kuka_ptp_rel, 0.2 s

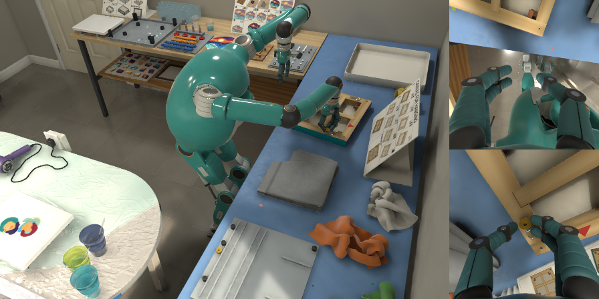R joints 107 24 -72 71 -95 91 -162, 534 49 865, 1 -1 -100, 63 77 -1, 20, tips 0 -19 146, 12 18 147, -12 18 147. L joints 122 71 -57 136 -56 97 7, 293 137 1052, 0 1 -100, -1 -100 -1, 40, tips 0 29 146, 12 -28 147, -12 -28 147. Torso joints 415. Base. Camera 627 -1414 2027, -29 68 -67, 94 34 -7

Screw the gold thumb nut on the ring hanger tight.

R: GRIP(10.5)
R: SET_thumb({thumb_x 0.0, thumb_y 4.8, thumb_z 0.1})
R: SET_index({index_x 0.0, index_y -4.5, index_z 0.3})
R: SET_middle({middle_x 0.0, middle_y -4.9, middle_z 0.0})
L: GRIP(40.4)
